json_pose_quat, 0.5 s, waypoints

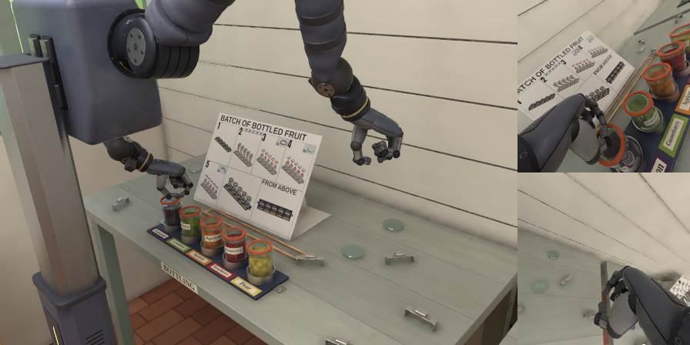R 371 -472 321, 0 0 -100, 91 -42 0, 6, tips 18 32 106, 18 62 108, 6 43 74, -10 40 66, -21 39 59. L 274 109 99, 16 -15 -98, -85 48 -21, 0, tips 18 -38 106, 20 -53 108, 6 -45 63, -10 -42 56, -22 -42 52. Base. Camera -391 -964 700, 62 68 -40, 72 -69 -6
{"right": {"position": [0.371, -0.472, 0.321], "rotation": [0.001, -0.841, -0.540, 0.000], "gripper": 0.006, "thumb": [0.018, 0.032, 0.106], "index": [0.018, 0.062, 0.108], "middle": [0.006, 0.043, 0.074], "ring": [-0.010, 0.040, 0.066], "little": [-0.021, 0.039, 0.059]}, "left": {"position": [0.274, 0.109, 0.099], "rotation": [0.032, -0.499, 0.860, -0.105], "gripper": 0.000, "thumb": [0.018, -0.038, 0.106], "index": [0.020, -0.053, 0.108], "middle": [0.006, -0.045, 0.063], "ring": [-0.010, -0.042, 0.056], "little": [-0.022, -0.042, 0.052]}, "base": [0.000, 0.000, 0.000]}

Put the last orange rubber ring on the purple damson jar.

{"right": {"position": [0.371, -0.471, 0.321], "index": [0.018, 0.063, 0.108], "middle": [0.006, 0.043, 0.075], "little": [-0.022, 0.039, 0.059]}, "left": {"position": [0.276, 0.108, 0.093], "rotation": [0.031, -0.499, 0.859, -0.106], "thumb": [0.020, -0.047, 0.101], "index": [0.021, -0.044, 0.102], "middle": [0.006, -0.045, 0.064], "ring": [-0.010, -0.043, 0.055], "little": [-0.022, -0.042, 0.051]}}
